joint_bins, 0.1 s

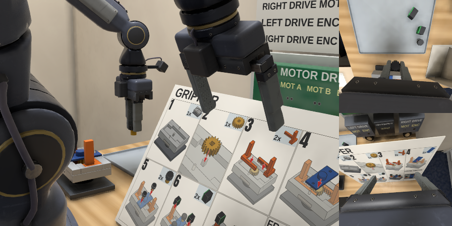R joints -4 -14 3 130 -30 44 22, 352 -241 272, 42 0 -91, -1 -100 0, 110. L joints -2 32 2 100 -27 52 16, 471 203 138, 0 0 -100, -10 -100 0, 24. Torso joints 532. Base. Camera -29 -571 379, 61 76 -22, 79 -62 1

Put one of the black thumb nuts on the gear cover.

128 128 128 128 128 128 128 255 130 119 126 141 127 123 128 0 128 128 128 128
